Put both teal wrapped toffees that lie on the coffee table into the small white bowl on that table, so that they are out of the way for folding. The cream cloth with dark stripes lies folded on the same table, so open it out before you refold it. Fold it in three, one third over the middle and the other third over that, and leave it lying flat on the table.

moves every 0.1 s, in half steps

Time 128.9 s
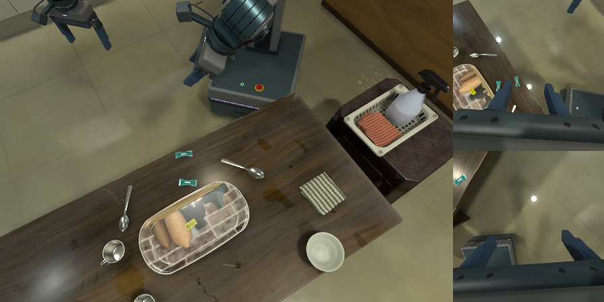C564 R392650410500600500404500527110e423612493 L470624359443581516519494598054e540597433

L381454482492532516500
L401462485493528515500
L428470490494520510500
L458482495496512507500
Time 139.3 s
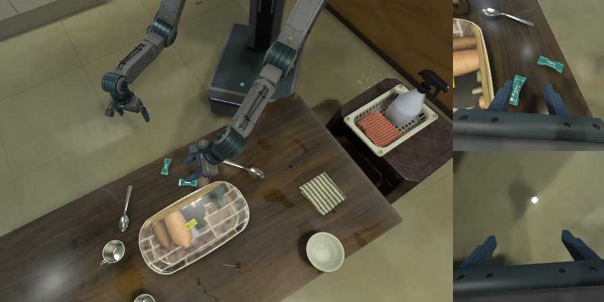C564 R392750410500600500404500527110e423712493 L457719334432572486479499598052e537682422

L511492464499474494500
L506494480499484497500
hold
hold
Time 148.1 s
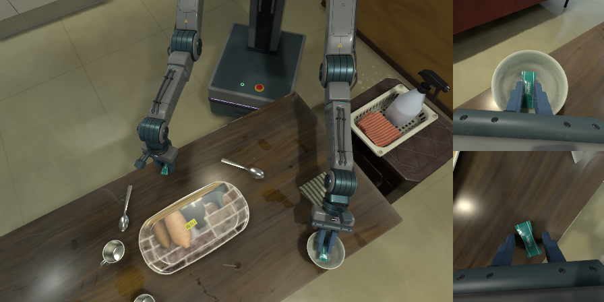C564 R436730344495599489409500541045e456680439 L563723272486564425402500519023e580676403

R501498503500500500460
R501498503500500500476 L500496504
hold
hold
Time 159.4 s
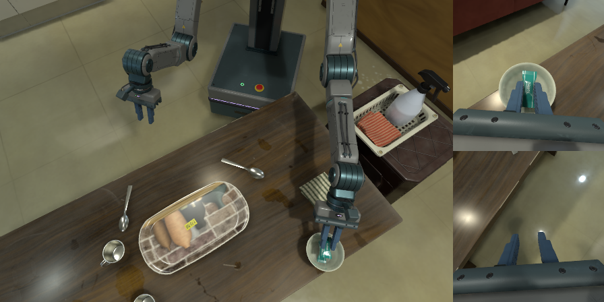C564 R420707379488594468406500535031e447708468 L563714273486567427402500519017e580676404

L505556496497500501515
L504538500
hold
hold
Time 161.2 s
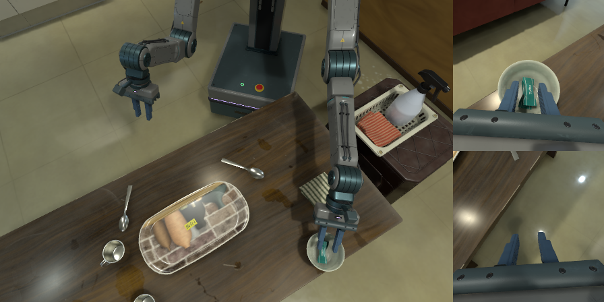C564 R420700379488594468406500535031e447703467 L563714273486566427402500519032e580671403

R501440503e499444497 L500440504e498444499
R502444501e500446500 L501444503e499442497
R500448500e500448500 L499446502e498440496
R500448500e500448500 L499446502e498442496
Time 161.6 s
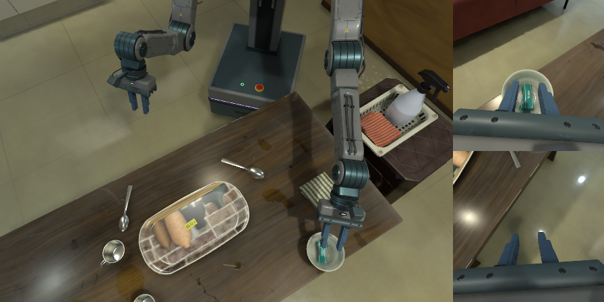C564 R420691379488594468406500535031e447694467 L563705273486567427402500519032e580662403

R499448502e498448499 L501446503e498442496
R499450502e500448500 L501448503e498442496
R501456503e500452504 L501456503e498440496
Re501466506 L501470503e498454496
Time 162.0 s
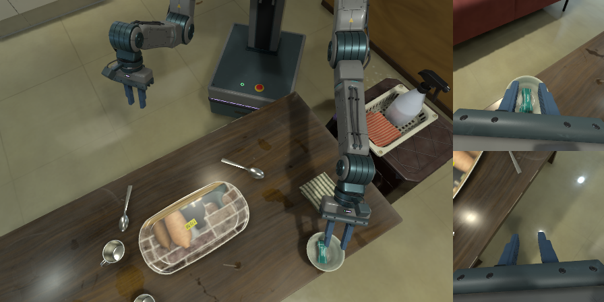C564 R420683379488594468406500535031e447685467 L563698273486567427402500519032e580654403

Le498470496
hold
hold
hold
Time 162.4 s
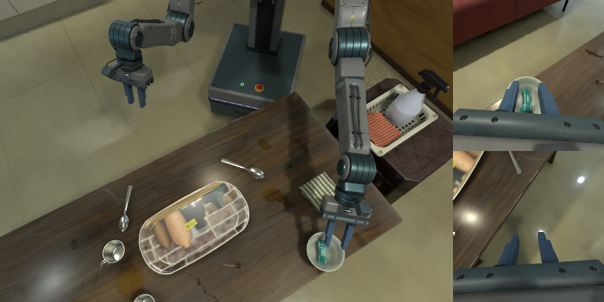C564 R420683379488594468406500535031e447683468 L563697273486567427402500519032e580651403

R499494502
hold
L499498509501504498497
L498506522504514498500
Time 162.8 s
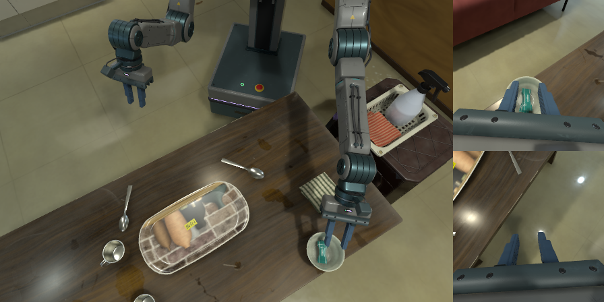C564 R420682379488594468406500535031e447683468 L563697273485567427402500520032e580651403

L495512537509524496500
L495518549513534494500
L494520555516540494493
L494522558516542494500
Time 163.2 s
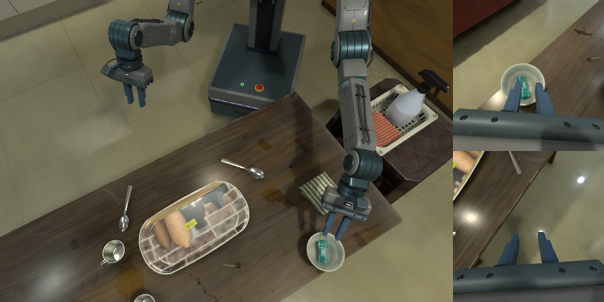C564 R420682379488594468406500535031e447683468 L562701281475573436408501538022e584656406

L491524558516544494500
L491524558517544492500
L493524560515544491500
L493524560514542490500
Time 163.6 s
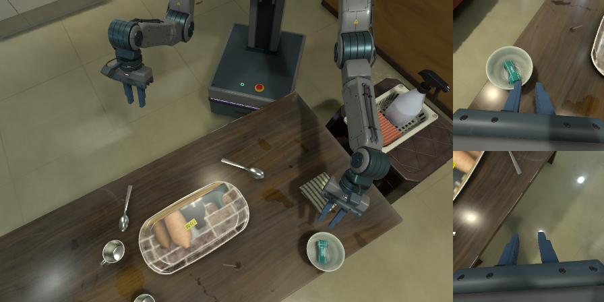C564 R420682379488594468406500535031e447683468 L561705290464580451420501560022e587658408

L493524560512542489497
L491522558513542487497
L491522558513542487497
L492524561513542487500
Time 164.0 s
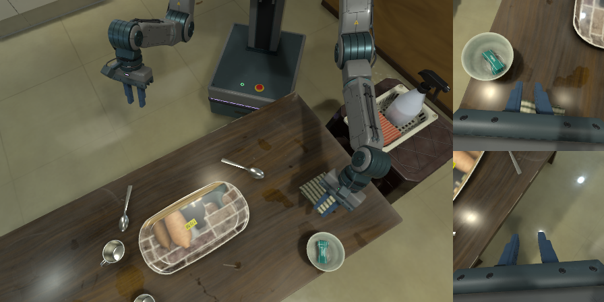C564 R420682379488594468406500535031e447683467 L560710300460585467438501578019e588660409

L492524561510544488500
L492524561507544488500
L492524561506544490500
L492526561504544490500
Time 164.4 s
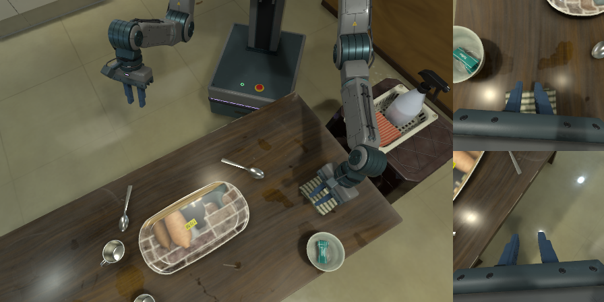C564 R420682379488594468406500535031e447683467 L559714310459589481460501591019e588663411

L492526561504546490500
L492526561504546490500
L492522557503542492500
L495518549502534494500
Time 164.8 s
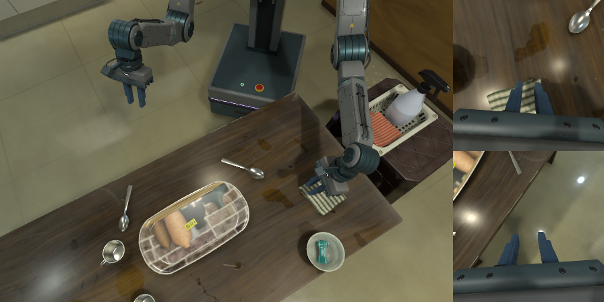C564 R420682379488594468406500535031e447683467 L557719320461592493485501599019e588667414

L496512536500524496500
hold
L499502509501506498500
hold
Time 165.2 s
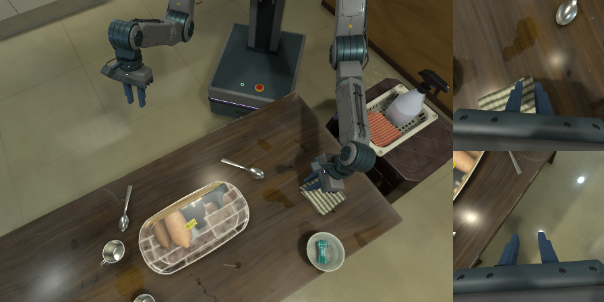C564 R420682379488594468406500535031e447683467 L557721323462592497493501600019e588669415

hold
hold
L497516493
L494534487
L496544488
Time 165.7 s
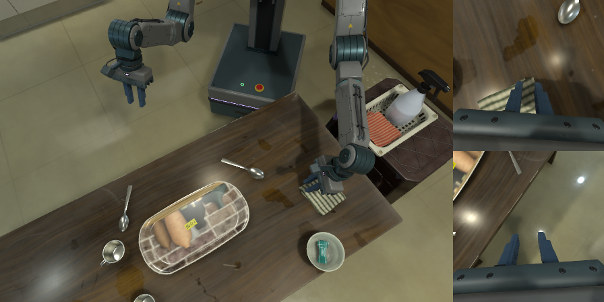C564 R420682379488594468406500535031e447683467 L556723322462592497493500600019e587667414

L497540493
L498526499
hold
hold
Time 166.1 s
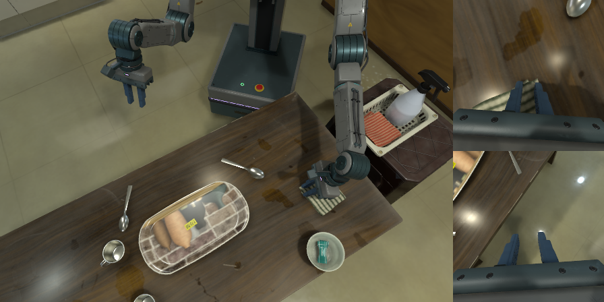C564 R420682379488594468406500535031e447683467 L556729321462592497493500600019e585665412

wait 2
L501500503
hold
L499500502500500500494
hold
L499500502
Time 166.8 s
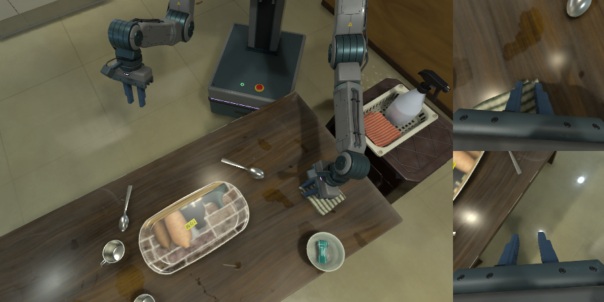C564 R420682379488594468406500535031e447683467 L556729321462592497493501600019e585665412

hold
hold
hold
L501502503500500500493
